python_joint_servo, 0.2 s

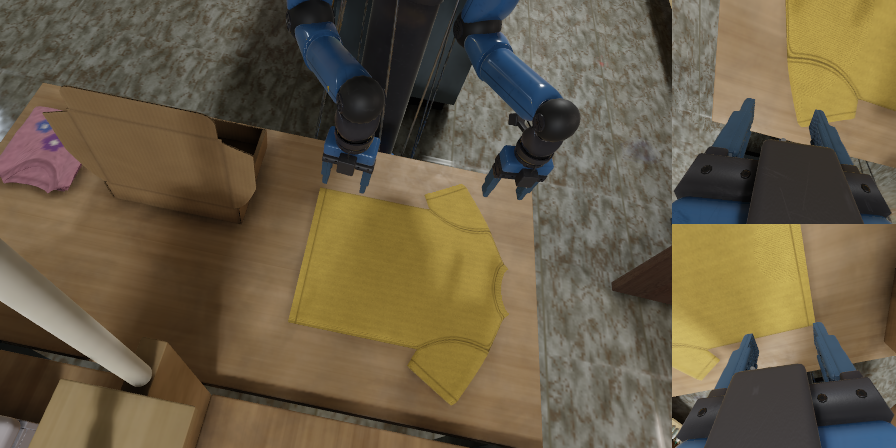R joints -35 11 101 0 -112 30, 420 18 142, 0 0 -100, 7 -100 0, 67. L joints 33 -17 123 0 -106 -16, 286 346 103, 0 0 -100, 28 -96 0, 67. Torso joints 788. Base. Camera 955 99 901, -49 -7 -87, -32 94 10
right.servo_j([-0.603, 0.185, 1.764, -0.001, -1.946, 0.529])
right.gripper.move(0.067)
left.servo_j([0.568, -0.302, 2.150, 0.003, -1.846, -0.281])
left.gripper.move(0.067)
torso.move(0.788)
base.move(0.000, 0.000, 0.000)

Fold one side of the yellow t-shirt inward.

right.servo_j([-0.605, 0.166, 1.770, 0.000, -1.932, 0.523])
right.gripper.move(0.064)
left.servo_j([0.542, -0.316, 2.156, 0.003, -1.836, -0.237])
left.gripper.move(0.064)
